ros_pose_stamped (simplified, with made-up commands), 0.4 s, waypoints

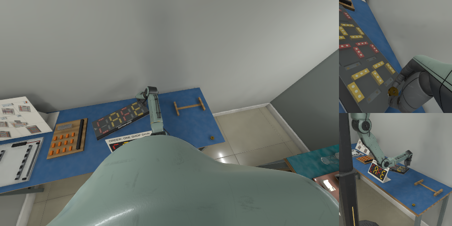R 713 55 50, 0 1 -100, 80 60 1, 9, tips 16 36 148, 22 75 150, 9 53 76, -13 51 68. Base. Camera 95 -18 863, 50 -14 -86, -26 -96 0
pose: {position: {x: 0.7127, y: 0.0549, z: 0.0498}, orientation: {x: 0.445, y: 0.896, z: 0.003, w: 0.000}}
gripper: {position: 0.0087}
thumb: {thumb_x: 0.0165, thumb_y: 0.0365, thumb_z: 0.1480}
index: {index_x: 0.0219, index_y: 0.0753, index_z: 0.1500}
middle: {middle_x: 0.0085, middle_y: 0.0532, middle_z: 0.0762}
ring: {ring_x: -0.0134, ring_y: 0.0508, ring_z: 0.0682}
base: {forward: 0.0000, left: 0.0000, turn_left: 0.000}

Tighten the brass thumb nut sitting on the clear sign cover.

pose: {position: {x: 0.7123, y: 0.0540, z: 0.0507}, orientation: {x: 0.476, y: 0.879, z: 0.004, w: -0.001}}
gripper: {position: 0.0000}
thumb: {thumb_x: 0.0240, thumb_y: 0.0595, thumb_z: 0.1400}
index: {index_x: 0.0251, index_y: 0.0504, index_z: 0.1410}
middle: {middle_x: 0.0085, middle_y: 0.0546, middle_z: 0.0757}
ring: {ring_x: -0.0134, ring_y: 0.0505, ring_z: 0.0682}
